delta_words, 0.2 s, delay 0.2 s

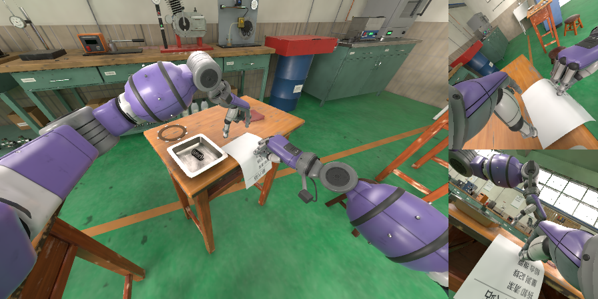R 112 343 363, -46 71 53, -47 -70 54, 0, tips 11 47 124, 17 53 126, 6 45 71, -10 40 62. L 44 290 431, 0 100 0, -78 0 -62, 57, tips 15 2 124, 15 -96 125, 6 -44 74, -10 -40 66. Head 25 42. Camera 1099, 0 66 75, 100 0 0

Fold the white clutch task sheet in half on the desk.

R right 0t509536481i508465479m500500496r500501495 L right 16 down 43 near 2 tipaway 0 close 1t500500500i500500500r500500500 E501500
